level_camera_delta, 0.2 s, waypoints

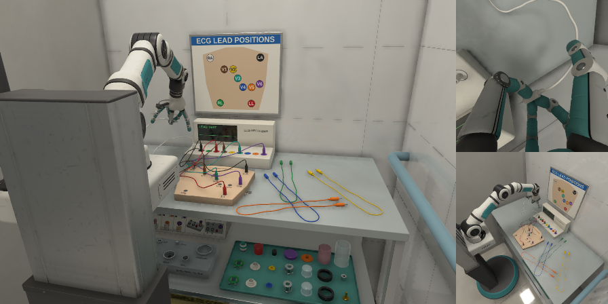R -283 398 1501, -23 93 28, 8 -27 96, 9, tips 0 -13 130, 89 -29 145, 7 10 131, -7 10 131, -90 -29 145. Base. Camera 570, -1 35 94, 100 3 0

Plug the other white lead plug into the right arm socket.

R536500521509512507491t500508494i500500500m496493494r505492494l500500500 B500500500
